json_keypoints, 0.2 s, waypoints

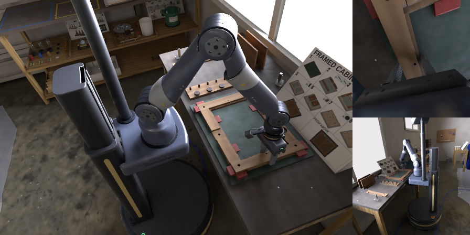R 430 -251 30, -1 -11 -99, 1 99 -11, 50. Base. Camera 5 -637 846, 14 66 -74, 94 -32 -10
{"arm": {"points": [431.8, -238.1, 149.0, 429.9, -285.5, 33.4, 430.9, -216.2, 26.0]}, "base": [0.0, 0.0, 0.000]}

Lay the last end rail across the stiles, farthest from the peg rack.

{"arm": {"points": [432.2, -236.0, 150.1, 431.2, -278.4, 34.0, 431.9, -219.0, 27.7]}, "base": [-0.2, -0.1, 0.000]}
